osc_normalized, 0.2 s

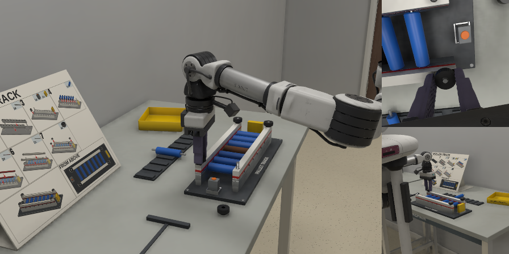R 746 38 904, 0 0 -100, 33 94 0, 27. Base. Camera 812 1077 1354, -4 -94 -34, -100 4 -1

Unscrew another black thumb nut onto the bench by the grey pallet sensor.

[0.003, 0.004, 0.000, -0.002, 0.001, 0.512, 1.00, 0.000, 0.000, 0.000]
